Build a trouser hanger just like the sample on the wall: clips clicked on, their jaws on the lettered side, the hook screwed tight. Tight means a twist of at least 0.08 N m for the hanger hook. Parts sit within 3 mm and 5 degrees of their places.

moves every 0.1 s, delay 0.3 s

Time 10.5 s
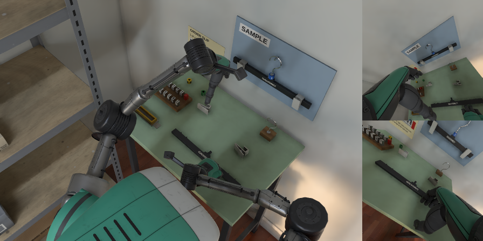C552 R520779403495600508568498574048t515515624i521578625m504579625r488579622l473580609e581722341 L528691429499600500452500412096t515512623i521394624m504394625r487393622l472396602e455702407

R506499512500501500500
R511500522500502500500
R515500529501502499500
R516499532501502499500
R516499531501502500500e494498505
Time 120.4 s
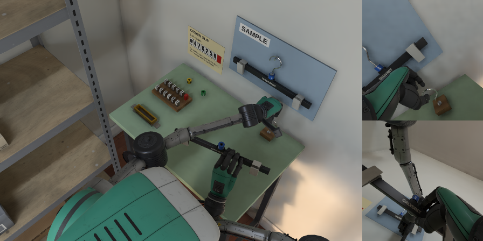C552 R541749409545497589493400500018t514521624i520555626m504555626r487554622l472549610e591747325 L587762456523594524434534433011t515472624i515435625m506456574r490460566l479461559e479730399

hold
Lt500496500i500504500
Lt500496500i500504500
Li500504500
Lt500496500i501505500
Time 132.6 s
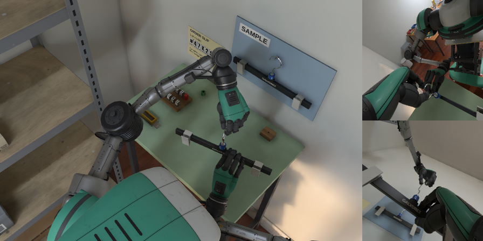C552 R542747407545497589493400500018t514521624i520555626m504554626r487553622l472549609e592748322 L536719411501600499464501593002t516466624i516443626m506456570r490459563l479460557e460702405

L500499499501497501500t499499500i500501500l501500501
L499498499502477501500t500503500i500496500r500500501
L499498500502454501500t499512501i499486501m500500501r500500501l500500501e451496513
L498498501501441500500t500519500i499479500m500500502r500500502l500501501e440491509
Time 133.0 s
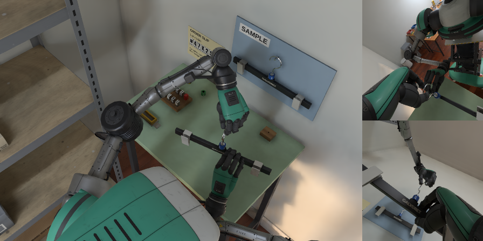C552 R542747407545497589493400500018t514521624i520555626m504554626r487553622l472549609e592748322 L536719412500600499463501593003t516467624i516442626m506456573r490460564l478460558e461702405

L498498500501437499500t500517500i499481500
L500500499501437499500i500489499
L501498498501437498500e465473489
L501499498501438498500t500501500e478467484
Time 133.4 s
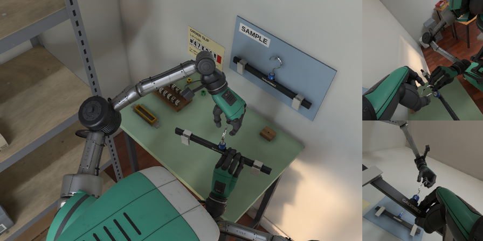C552 R541747407545497589493400500018t514521624i520555626m504554626r487553622l472549609e592748322 L535719412498600501415497553024t515480625i515427626m506456574r490460566l479461559e445700408

L500498499501439498500e494463480
L500500500501439499500e510464478
L501500500502438499500e524463475
L501500500502437500500e537466473
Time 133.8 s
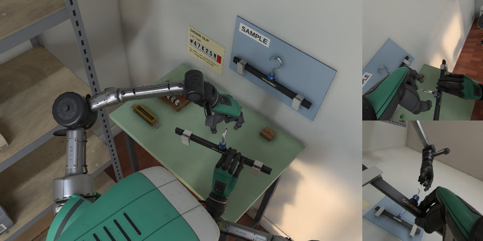C552 R542747407545497589493400500018t514521624i520555626m504554626r487553622l472549609e592748322 L535718412498600501405498467034t515487625i515420625m506456575r490460566l479461559e431690405

L500499500502436500500t500498500i500502500e547472471
L499499500502436500500t500492500i500507500e553481471
L500499500502437500500t500488500i500512500e557491473
L500499500502437501500t500488500i500512500e558501476
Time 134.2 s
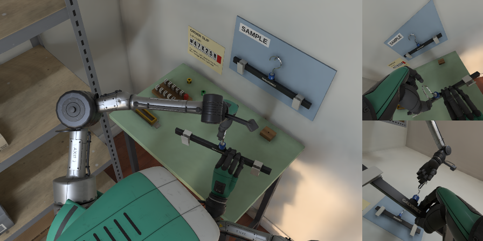C552 R542747407545497589493400500018t514521624i520555626m504554626r487553622l472549609e592748322 L535719412499600500465499406034t515487625i515420625m506456575r490460566l479461559e439676395

L500499499501440501500t500489500i500512500
L500500499501477501500t500498499i500503499r500500499
L500501499500524501500t500500499i500501500r499500500
L498499500499554500500t500499500i500501500
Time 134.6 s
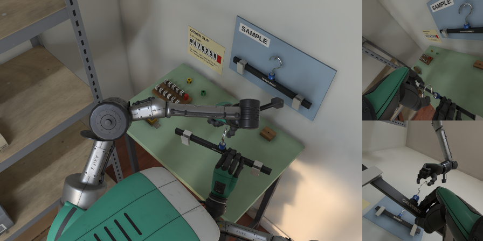C552 R542747407545497589493400500018t514521624i520555626m504554626r487553622l472549609e592749322 L535718412499600500551501414016t515475625i515432625m506456575r490460566l479461559e460672385

L498498500499562500500t500495499i500506499m500500499r500500499
L499499500499563500500t500490498i501511497m500500497r500500497l500499498
L501500499499563500500t499500500i500501500m499500500r501500500l500499500
L501500499499563500500t500497500i500502500m499500500
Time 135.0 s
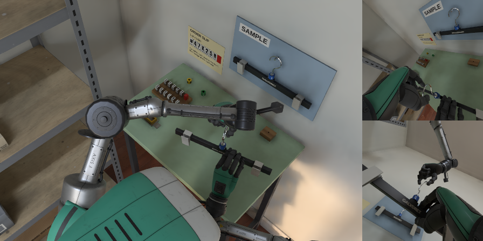C552 R542747407545497589493400500018t514521624i520555626m504554626r487553622l472549609e592748322 L535719412498600500519501402011t515472624i515435625m506456575r490460566l479461559e458672387

L500499500499563500500t501494499i501504499m500500498r500499498l500500499e462532524
L499499500499562500500t501490497i502509497r500500497l501500497e473533521
L500499500499561499500m500500497e487535519
L500499500498561499500t500492498i501508498m500500497r500500497l501499498e502534517
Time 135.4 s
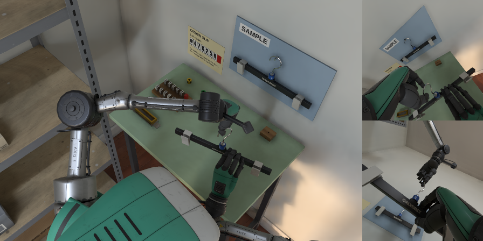C552 R542747407545497589493400500018t514521624i520555626m504554626r487553622l472549609e592748322 L535719412497600501436499424006t516468624i516439625m506456573r491460566l479460559e438680398

L501500501498562500500m500500497l500500498e518533515
L501498501498563500500t499496499m500500497r500500497l500500498e532527511
L501499499498563500500t499497499i500504499m500500497r500500497l500500498e545520505
L500499498498563500500t499500500i500502500m500500497l500499498e555511497
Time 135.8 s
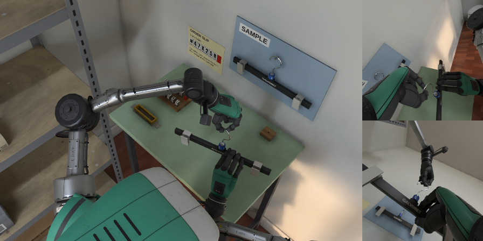C552 R541747407545497589493400500018t514521624i520555627m504554626r487553622l472549609e592749322 L535719412498600502400498500000t517462622i517444623m506456569r490459561l479460556e432694406

L500502499498562501500i500501500e562503488
L501499500498528501500i500501500m500500499e529497492
L501498499500480500500i500501499m500500502r500500501l500501501e479495504
L497498499501448500500t500500499i500499500e447494509
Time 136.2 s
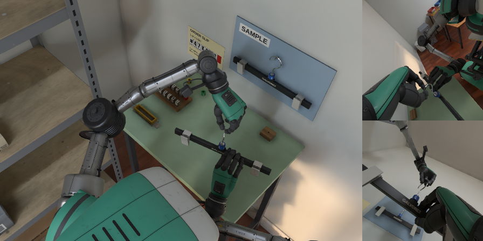C552 R541747407545497589493400500018t514521624i520555627m504554626r487554622l472549609e592748322 L535719412499600502437498578000t516463623i516444624m506456566r490459558l479460553e448702408

L496498499501438499500t501501500i500498500e443487503
L499499499500437499500t501503500i500497500e452482496
L502500499500439499500t500507501i499493500m500500502r500500502l500500502e464477490
L503499499501440499500t499514501i499486501r500501503l501501502e477470485
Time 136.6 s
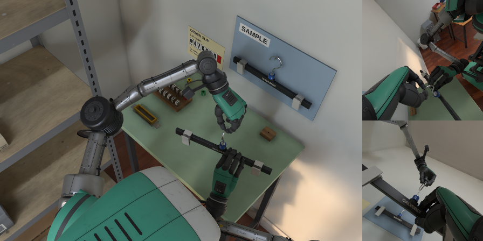C552 R542747407545497589493400500018t514521624i520555626m504554626r487554622l472549609e592748322 L535718412498600502417498556000t516462622i516444624m506456567r491460559l479460554e446700408

L501499499501440499500t499519501i499481501m500499503l501501503e491465481
L499499499501439499500t499517501i499484501m500500502r500500502e505463478
L499500499502438499500i500490501m500500502r500500502l500500502e520463476
L501499500502437500500m500501504r500500502l500500502e534465473
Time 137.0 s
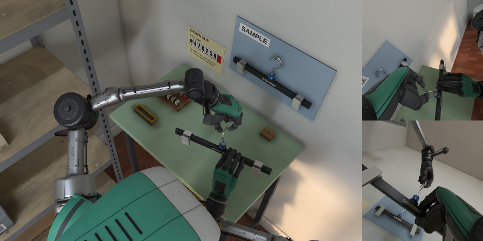C552 R542747407545497589493400500018t514521624i520555626m504554626r487554622l472549609e592749322 L536719412498600501404498473012t516472623i516434625m506456569r491460561l479461555e431691405

L502499501502436500500i500498500r500500502e545470471
L501500501502436500500t500489500i500507499r499499502l500500502e552478471
L500499500502437500500t500486500i499512499e556487472
L499499500502437501500i500512500e558498475
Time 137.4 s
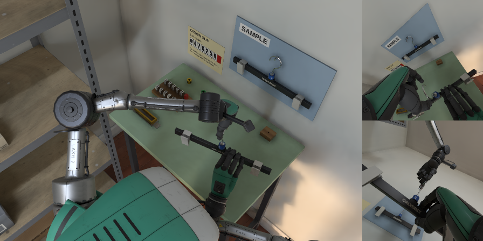C552 R541747407545497589493400500018t514521624i520555626m504554626r487554622l472549609e592748322 L535719412499600500459499409032t515486624i515420626m506456573r491460564l479461558e437676395

L500499500501436501500t500491500i500511500r500500501e559510479
L500499499501463501500t500499500i500502500e535511491
L500500499500511501500t501494498i501506498m500500498r500500498l500499498e492501506
L498500500500547501500t500498500i500503500m499500500r501500500l500499500e459496519
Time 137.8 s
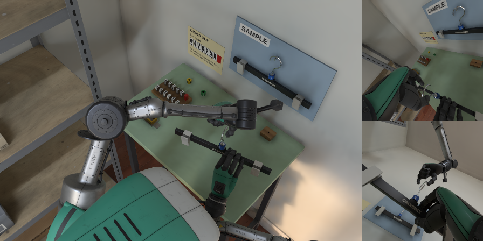C552 R541747407545497589493400500018t514521624i520555626m504554626r487554622l472549609e592749322 L535719412499600500545501411014t515473624i515431625m506457574r490460566l479461560e459671385

L497498499500561500500i500503500m499500500r501500500
L499499499499563500500t500496499i500505499m500500499r500500499l500500499
L501500500499563500500t500502500i500501500m500500501r499500501l500501500e448517527
L502500500499563500500t500497499i501503499r499500500e452524526
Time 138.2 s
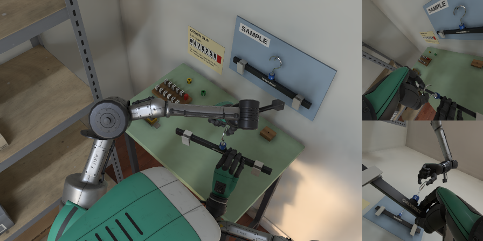C552 R542747407545497589493400500018t514521624i520555626m504554626r487554622l472549609e592748322 L535719412498600501526501403007t515469624i516437625m506457573r490460565l479461559e459672386

L500499499499563500500t500493499i501506499m500500498r500500498l500500499e460530525
L499499500499562500500t500488497i501510497l501499497e471535524
L499500500499561500500t500490497m500500497r500500497e484536521
L501500501498561500500i501508498m500500497r500500497l501499498e498536519
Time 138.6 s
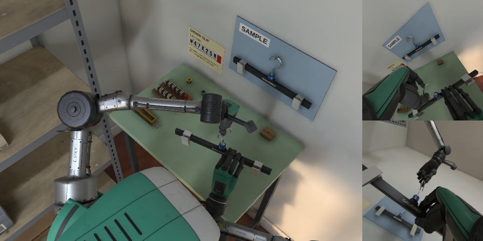C552 R542747407545497589493400500018t514521624i520555627m504554626r487554622l472549609e592749322 L536719412498600501441499419006t516468624i516438625m506457574r490460566l478461559e438678397

L501500501498562500500t500497499i501505499m500500497r500500497l500500498e513533516
L501499500498563500500t499498500i500503499m500500497l500500498e528528512
L501500499498563500500t499500501i500501500m500500497r500500497l500500498e542523507
L501498499498563500500t499500500i500499500m500500497l500499498e553514500
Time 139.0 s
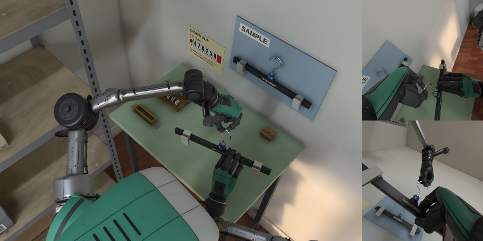C552 R541746407545497589493400500018t514521624i520555627m504554626r487554622l472549609e592748322 L535718412497600502400498493000t516461622i516444623m506457570r490460562l479460556e431692406

L501500499498563501500t499501501i500499501m500499498r500499499e562505490
L501500499498552501500m500499500l500500501e556498485
L500499498498529500500t499502501i500499501m500500502r500499502
L499500498t499500500i499500500m500500503r500500503l500501503
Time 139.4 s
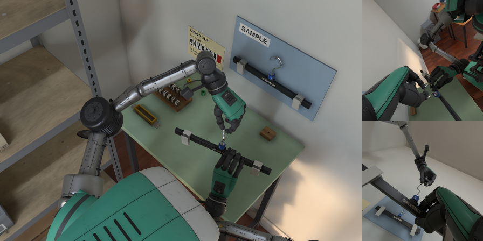C552 R541747407545497589493400500018t514521624i520555627m504554626r487554622l472549609e592749322 L535719412499600502432498573000t516463623i516443624m506456566r490460559l479460553e446701409

L498500500500502501500i500501500m500501504
L499500500i500501500r500500503l501501502
Lt499500500m500500503l501500502
hold
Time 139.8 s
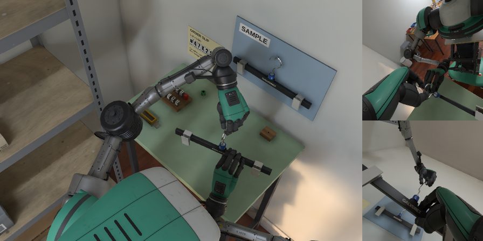C552 R542747407545497589493400500018t514521624i520555627m504554626r487554622l472549609e592748322 L535718412500600501463499593001t516464624i516441625m506456568r490459561l478460555e460701405

Lm500500502r500500501
L500499500500497500500
L500500500500477500500t499500500m500500499
L500501500500454499500t500501500i500499500m500500499r500500499e449500514
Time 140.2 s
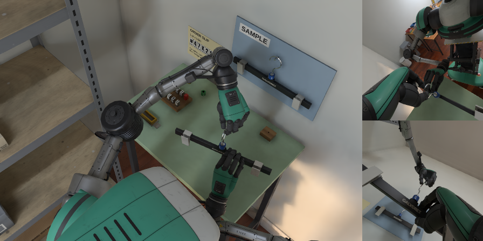C552 R542747407545497589493400500018t514521624i520555626m504554626r487554622l472549609e592748322 L535719412499600501463499593001t516465624i516442625m506456571r490459563l479460557e461701405

L499501500500441499500i500498500e438495511
L498499499500438499500t500507500i499493500m500500501r500500501e442487502
L499499499500438499500t500512500i499488500m500500502l500501501e453481495
L501499499501439499500t500517500i499484500m500500502r500500502e465474489
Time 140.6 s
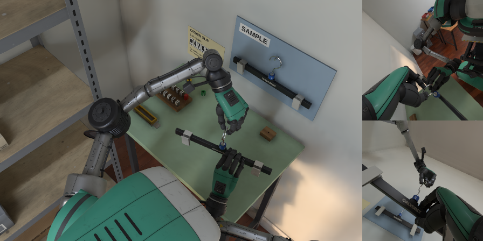C552 R542747407545497589493400500018t514521624i520555626m504554626r487554622l472549609e592748322 L536719412498600501428498570001t515465624i516442625m506457571r490459563l479460558e451701408

L501497499501440499500t500516500i500484500m500500502l500500502e479467483
L500499498501440499500i500489500r500501501l500500501e493464480
L500501500501439499500e508464478
L501498500502438500500e523461474
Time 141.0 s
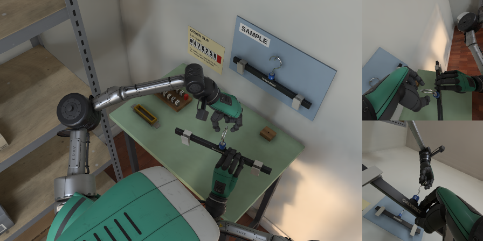C552 R542746407545497589493400500018t514521624i520555626m504554626r487554622l472549609e592748322 L536719412498600500401498490021t515479624i515428625m506457573r490459565l479461558e432694406

L500500500502437501500e536465472
L501499500502437501500t500497500i500501500e546471470
L501499500502437501500t500491500i500507500e553480471
L500500500502436501500t500488500i500512500e557490473
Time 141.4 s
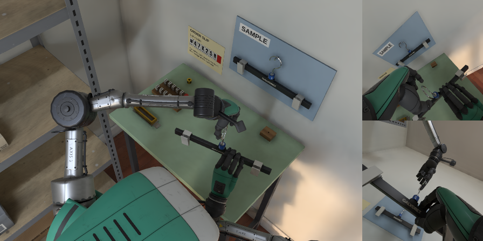C552 R541747407545497589493400500018t514521624i520555626m504554626r487554622l472549609e592748322 L535719412499600499443498418033t515486624i515420625m506457574r490460566l479461559e434679397

L499499500501436501500t500489500i500512500e558500475
L499499500501438501500t500490500i500512500e556512481
L500500499501473501500t500499500i500503500e526510495
L500500499500521501500t500502500i500501500e484499509
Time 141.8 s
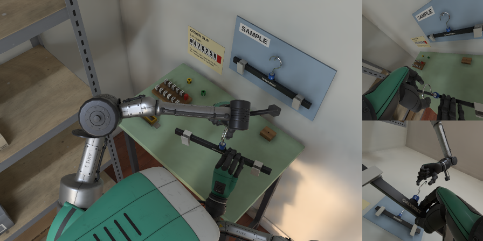C552 R542747407545497589493400500018t514521624i520555626m504554626r487554622l472549609e592748322 L535719412499600499529500404020t515477624i515428625m506457574r490460566l479461559e454670386

L498499500499552500500t500498500i500502500r500500501e455496521
L497498499499561500500t500497499i500504499e446502526
L499499499500563500500t500500501i500501500e445510528
L501500500500563499500t500497500e447518527
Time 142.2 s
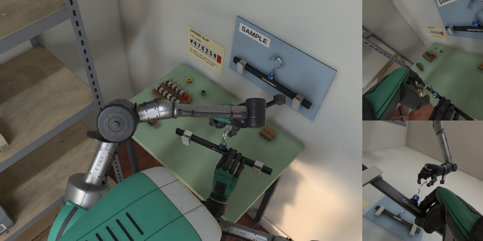C552 R542747407545497589494400500018t514521624i520555626m504554626r487554622l472549609e592748322 L536719412499600499542500409013t515474624i515434625m506456574r490460566l479461559e464672384

L501500500499563499500t500496499i500504499r500500499e452526527
L500500500499563500500t500491497i501510497m500500497r500500497l500500498e461533526
L500499500499562499500t500489497i502514496l501500497e473536524
L500500500499561499500i501510497m500500497r500500497e486537521
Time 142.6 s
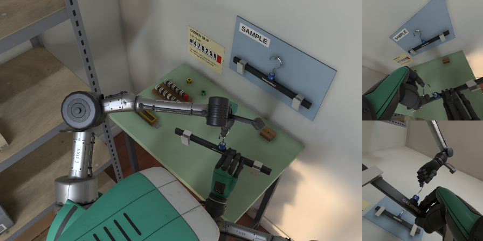C552 R542747407545497589493400500018t514521624i520555627m504554626r487554622l472549609e592748322 L535719412498600500457499410010t515471625i515436625m506456574r490460566l479461559e442676394

L500499501498561499500t500493498i501506498m500500497r500500497l501499497e501536519
L500500501498562499500t501494498i501504499m500500497e516533516
L501499500498563499500m500500497r500500497l500500498e530527511
L501500500499563500500t500497500i500503500m500500497r500500497l500500498e545522506
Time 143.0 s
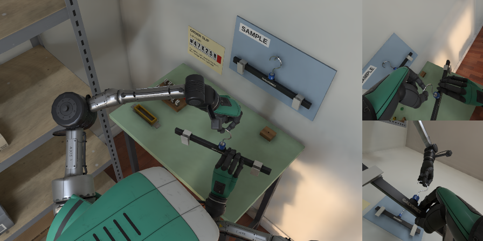C552 R541747407545497589493400500018t514521624i520555627m504555626r487554622l472549609e592748322 L535719412498600501403498476000t516463622i517445623m507456571r491460563l479461557e431689404

L501498499498564500500t499499500i500502500m500500497l500500498e556513498
L500500498498563500500t499501501i500501500e563503489
L500500498498533500500i500501500m500500499e533499492
L500498499500485500500t500499499i500500499m500500502r500500501l500500501e482496502
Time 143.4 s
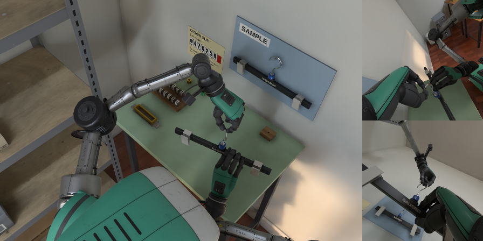C552 R542747407545497589493400500018t514521624i520555627m504555626r487554622l472549609e592749322 L535719412499600501420498560000t517462622i516445624m507456567r491460559l479460554e442700409

L498500500500450501500t500499499i500499500m500500502e450496509
L497498500500438500500t500501499i500498500e443488504
L499498499500437499500t500503500i500497500e450481496
L501499498501439499500t500507501i500493501m500500502r500500502l500500502e462475490
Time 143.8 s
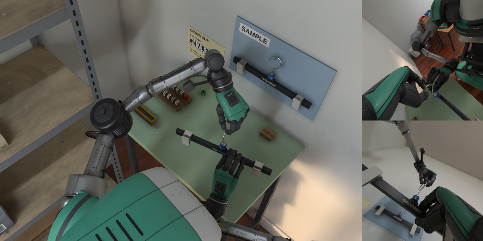C552 R542747407545498589494400500018t514521624i520555627m504554626r487554622l472549609e592749322 L536719412499600501433499574000t516463623i516444624m507456567r491460559l479460553e453701407

L502500498501440500500t499514502i499486501m500501503l500500503e476470485
L502498499501440499500t499519502i499481502m500500505l500500503e490463480
L500500500501439500500t499516501i499484501m500501503r500500502l500500503e505463477
L500499500501438500500t500510500m499500503e520462475
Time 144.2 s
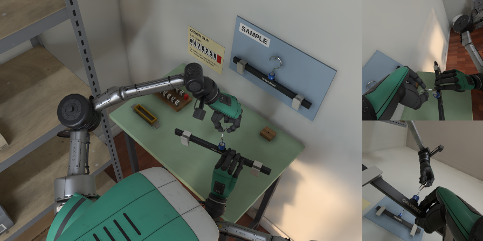C552 R541747407545497589493400500018t514521624i520555627m504554626r487554622l472549609e592749322 L535719412498600500400498496004t516467623i516439624m507456569r491460561l479460555e433694407

L501499500501437500500t500505500i500496500r499500502l500500502e533464472
L501499500502437500500r499500502e544468470
L500500500502436501500t500490500i500506500m500499501r500499503l500501501e552478470
L500498501502436501500t500486500i500512500e557487471
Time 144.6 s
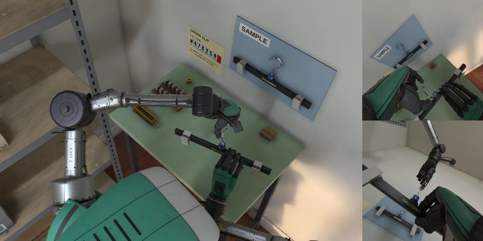C552 R541747407545497589493400500018t514521624i520555627m504554626r487554622l472549609e592749322 L535719412499600499438498422030t515485624i515421626m506457573r491460563l479460558e434680398

L500499500501436501500i500512500e559498474
L500499500501437501500t500490500i500512500e559510480
L500499499501459501500t500497500i500505499r500500499e539512491
L500500499500506501500t500501500r499500500e497502504
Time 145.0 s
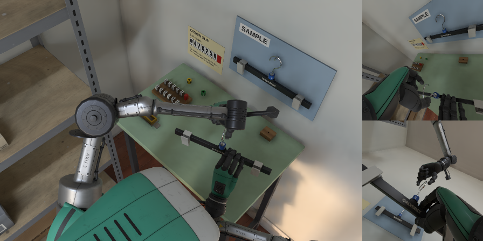C552 R542747407545497589493400500018t514521624i520555627m504554626r487554622l472549609e592749322 L535719412500600499523499403018t515476624i515429626m506456574r490460566l478461559e452670387

L499500499500544501500t500498500i500502500e462496518
L498499499500560500500t500497499i500505499m500500499e447499525
L499499499499563499500t500499500i499500500m500501500e444506527
L500500499499564500500t500499500i500502500e446515527
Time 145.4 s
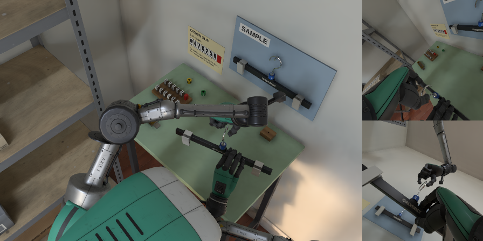C552 R542747407545497589494400500018t514521624i520555627m504554626r487554622l472549609e592749322 L536719412499600499548500412010t515472624i516436625m506456574r490460566l478461559e465672383

L501500499499563500500t500494499i501506499m500500499r500500499l501499499e450524527
L501499500499563499500t501488497i502512497m500500497r500500497l501500497e458531527
L500499500499562499500t501488496i502512496m500500497l501499497e468535525
L499499500499561499500t500494498i501505498m500500497r500500497e481537522
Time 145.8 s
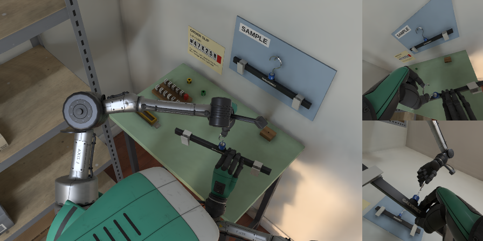C552 R541747407545497589493400500018t514521624i520555627m504554626r487554622l472549609e592748322 L535719412498600500462499407008t516470624i515437625m506457574r490460566l478461559e444674393

L500500500499560499500t499500500i500499500m500500497r500500497l501500498e496537520
L501498501499560499500t498503501i499497501m500500497l500500498e510534517
L501498501498561499500t499504501i499497501m500500497r500499498e524528513
L500500500498562499500m500500499e539524509
